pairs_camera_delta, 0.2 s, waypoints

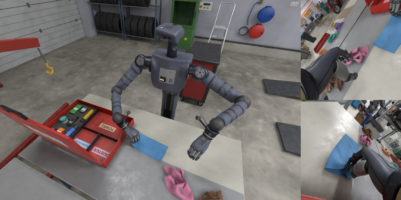R -111 296 1067, 10 80 60, 88 21 -42, 0, tips 16 43 122, 22 56 125, 4 55 124, -13 51 122, -28 53 110. L 263 311 850, -1 74 67, 79 -40 46, 50, tips 15 -15 125, 21 -79 126, 4 -79 126, -13 -80 122, -28 -82 110. Base. Camera 982, 1 -74 -67

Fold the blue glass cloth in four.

R: position x=-3 y=+5 z=+7 thumb thumb_x=+2 thumb_y=+12 thumb_z=-5 index index_x=-1 index_y=-11 index_z=-4 middle middle_x=+0 middle_y=-2 middle_z=-1 ring ring_x=+0 ring_y=+1 ring_z=+0 little little_x=+0 little_y=+0 little_z=+0 | L: position x=+0 y=+0 z=+0 grip=+1 thumb thumb_x=+0 thumb_y=+0 thumb_z=+0 index index_x=+0 index_y=+0 index_z=+0 middle middle_x=+0 middle_y=+1 middle_z=+0 ring ring_x=+0 ring_y=+0 ring_z=+0 little little_x=+0 little_y=+0 little_z=+0 | base forward=+0 left=+0 turn_left=+0.0
